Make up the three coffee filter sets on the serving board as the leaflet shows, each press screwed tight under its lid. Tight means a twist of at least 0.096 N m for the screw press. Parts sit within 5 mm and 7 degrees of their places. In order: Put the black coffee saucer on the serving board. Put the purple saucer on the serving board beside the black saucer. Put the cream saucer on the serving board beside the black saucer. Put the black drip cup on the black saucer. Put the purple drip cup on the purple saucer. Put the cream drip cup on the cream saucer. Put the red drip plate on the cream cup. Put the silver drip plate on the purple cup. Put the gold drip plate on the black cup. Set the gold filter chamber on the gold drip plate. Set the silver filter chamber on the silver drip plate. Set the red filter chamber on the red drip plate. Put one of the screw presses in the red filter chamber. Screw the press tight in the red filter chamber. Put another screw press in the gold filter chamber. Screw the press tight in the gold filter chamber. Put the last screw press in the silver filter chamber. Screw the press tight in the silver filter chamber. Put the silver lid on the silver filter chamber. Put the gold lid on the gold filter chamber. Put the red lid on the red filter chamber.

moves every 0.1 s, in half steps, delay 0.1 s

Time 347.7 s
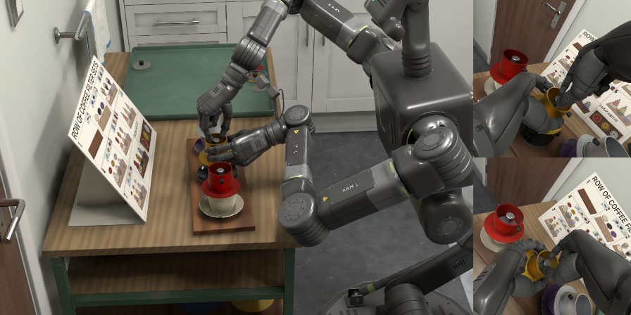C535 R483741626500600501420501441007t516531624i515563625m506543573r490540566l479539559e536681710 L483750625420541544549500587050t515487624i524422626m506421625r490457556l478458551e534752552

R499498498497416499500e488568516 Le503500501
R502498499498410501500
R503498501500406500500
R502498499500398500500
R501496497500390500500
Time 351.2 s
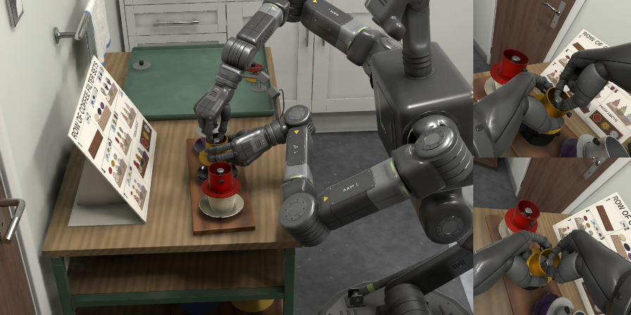C535 R483744626500600500421500438004t514534624i515561625m507544564r490541557l479541552e536685712 L483750625420541544549500587050t515487624i523422625m506421625r490457556l478458551e534752552

R502500499501600502500
R502500499500608500500
R504500498500616500500r500502499
R503500496502622499500e448466391
R503500496503624501500
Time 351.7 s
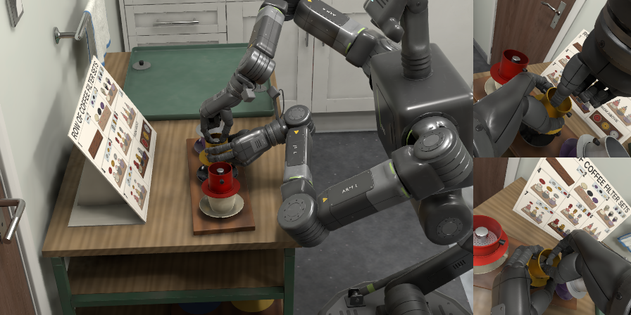C535 R483744626501600499403501522004t515534624i515561625m507545563r490543556l478542551e527679696 L483750625420541544549500587050t515487625i523422625m506421625r490457556l478458551e534753552

R504498498504624500500
R502500499502622499500e464496395
R502500499502624499500e478480391
R502500499502624499500e491466391 Lt501469493i499514497
R502500499502624499500e493480402
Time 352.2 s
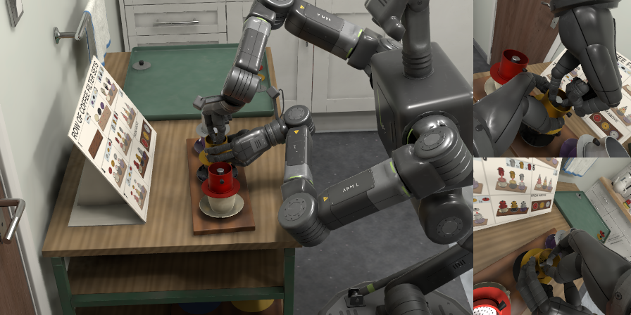C535 R483744626500600499467501594004t515533624i516561625m507545563r490543556l478542551e520673671 L483750625420541544549500587050t515487624i523422625m506421625r490457556l478458551e534752552

R502498499502622499500
R502500499502586499500
R502500499502542499500
hold
R503498501500502500500
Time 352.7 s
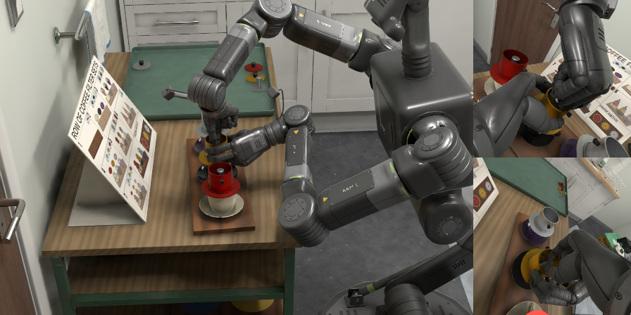C535 R483744626500600500525500597005t515533624i516560625m507545563r490543556l478542551e518675662 L483750625420541544549500587050t515487624i524422625m506421625r490457556l478458551e534752552

hold
Rt502508498i501492498
R502498499t500502500i500499500
R504494498t500499500i500501500
R504482498t500499500i500502500
R502476499500484500500
R500480500500446500500e514474517
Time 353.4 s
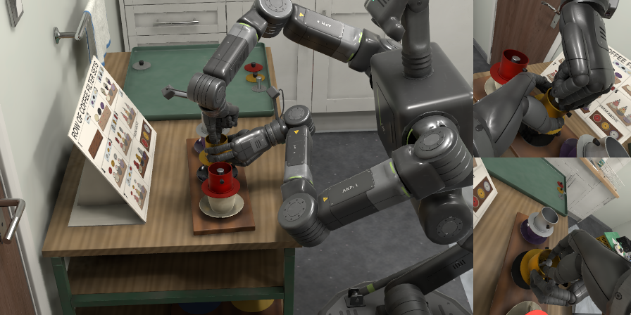C535 R483743626500600500525500597008t515531625i516562625m507545563r490543556l478542551e519674662 L483750625420541544549500587050t515487624i524422625m506421625r490457556l478458551e534752552

R500492500500408500500t500499500m500500502r500499502l500499502e518470533
R502496499500388500500m500499507r500498506l501498505e520472550
R502496499500386500500m500500506r500498504l500499504
R502496499501386502500m500500504r500497504e525484575
R501498497501386502500m500498504r500498504l500500502
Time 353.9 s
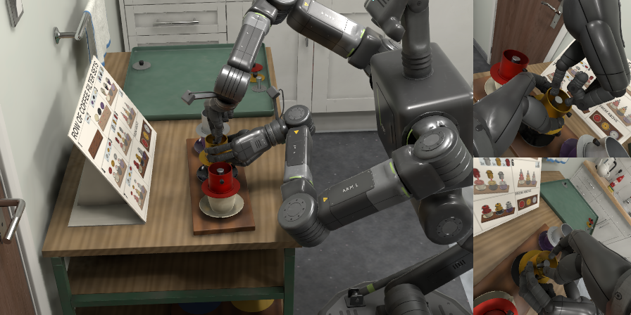C535 R483741626500600500443500582008t515530624i516563625m507544569r490541561l478540555e524668675 L483750625420541544549500587050t515487624i524422625m506421625r490457556l478458551e534752552

R501498497500384500500m499498504e531502595
R501498497500386500500i500501500m499500505
R502498499500386500500m500500502r500500502l500500502
R504498498500386500500m500501502e539536606
R502498499500386500500r500501501
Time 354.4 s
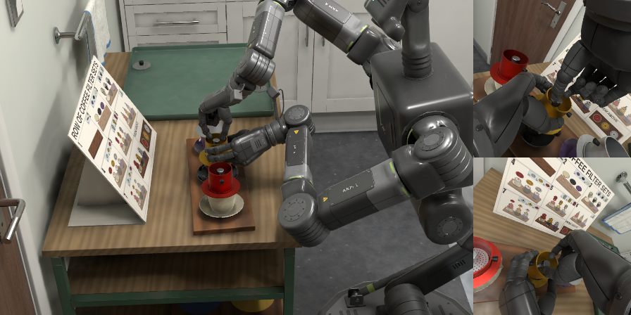C535 R483741626500600501400500501008t515530624i516564625m506543573r490539565l478540558e531672698 L483750625420541544549500587050t515487624i524422625m506421625r490457556l478458551e534752552

R502498499498392501500r500501501l501500501
R500498500497402499500e525544559
R500498500497410499500
R499498498499416498500l500499501
R501498497499416498500e489568522
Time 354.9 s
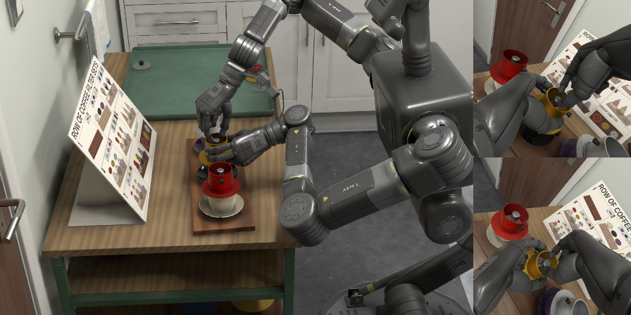C535 R483741626500600501431501428008t515530624i516564625m506543574r490540566l479540559e537682711 L483750625420541544549500587050t515487624i524422625m506421625r490457556l478458551e534752552

R501498497500414500500e479588511
R502500499500406500500e465606494
R501500502500398500500
R503508501497420499500
R503512496498458501500
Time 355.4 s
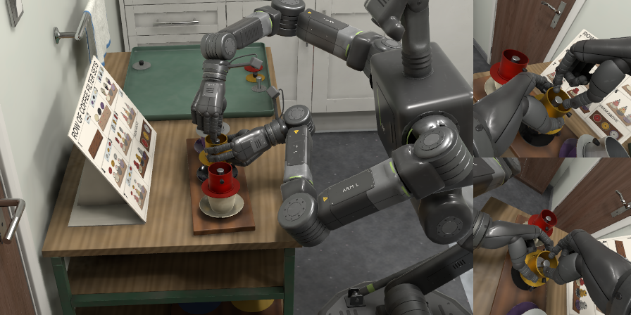C535 R482741626500600501492501400008t515530624i516564625m506543574r490540566l478539560e529700709 L482750625420541544549500587050t515487624i524422625m506421625r490457556l478458551e534752552

R504512498
hold
hold
hold
R501500497
R500500496t500503500i500497500
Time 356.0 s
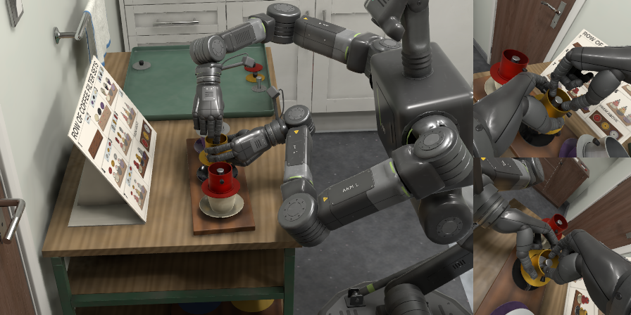C535 R483744626500600500502500400008t515530624i516564625m506543574r490540566l478539560e529701708 L483750625420541544549500587050t515487624i524422625m506421625r490457556l478458551e534752552

R501504497t500505500i500495500
R501504497t500505500
R502504499t500500499
Rt500505498i500496498m500500499r500500499l500500499
Rt501507498i501494498m500500497r500500497l501500497
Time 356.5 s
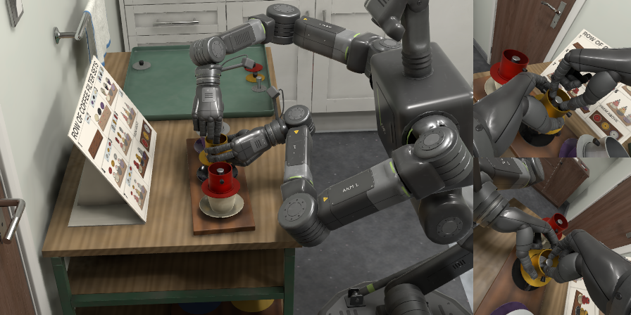C535 R482744626500600500502500400006t515532624i515561625m506543574r490540566l478539559e529702708 L483750625420541544549500587050t515487624i524422625m506421625r490457556l478458551e534752552

hold
Rm500500497r500500497
Rm500500497r500500497l500500498
Rt500506498m500500497l500501498
R502498499500520500500t501516495i502485495m500500497r500501498
R502500499502558499500t503530487i505472487r500501498l500501499
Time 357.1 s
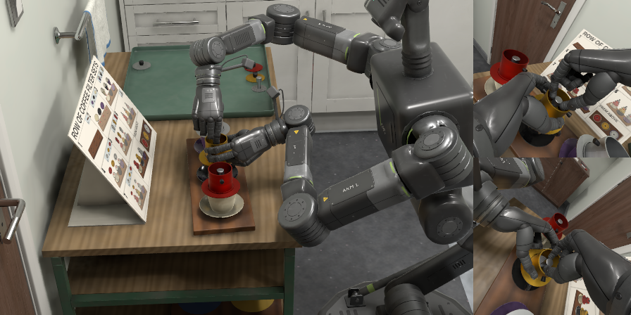C535 R482744626500600500498500400005t515533624i516560625m506544569r490540561l479540555e529702709 L483750625420541544549500587050t515487624i524422625m506421625r490457556l478458551e534752552

R502498499500588500500t506542477i509461476m500500497r500501498l500501498
R504498498500598500500m500500497r500501497
R504498498498598501500i508461476m500500497l500501498
R504498498500594500500m500501497r500501498l500501498
R504498498500594500500r499501498e491488487
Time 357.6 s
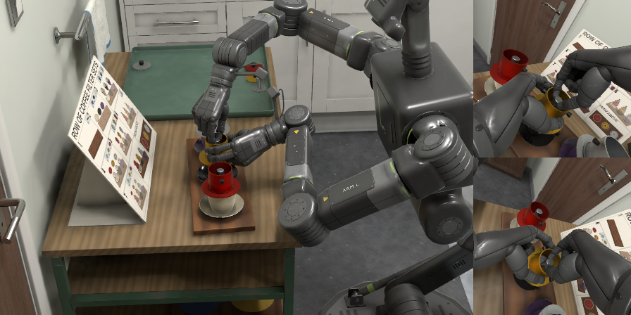C535 R483745626500600500436501423003t514535624i516560625m506544565r490542558l478541553e534695714 L483750625420541544549500587050t515487624i524422625m506421625r490457556l478458551e534752552

R501498497500574500500
R501498497500542500500
hold
hold
R502498499501502502500
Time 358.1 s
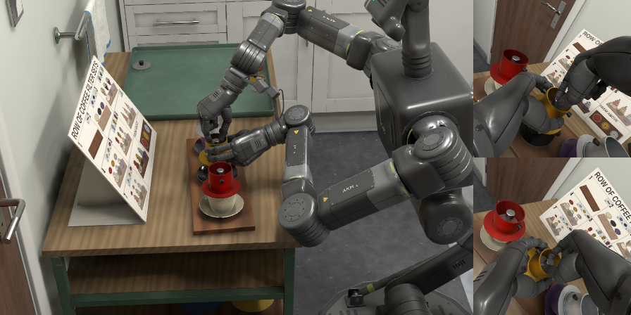C535 R483745626501600500411501455003t513535624i516560625m506545563r490542556l478542552e532695711 L483750625420541544549500587050t515487624i524422625m506421625r490457556l478458551e534752552

R502498499501510502500
R501498497501518502500
R501498497502524499500t509540478m500500499r500501499l500500499
R501498497502528499500
R502498499500528500500
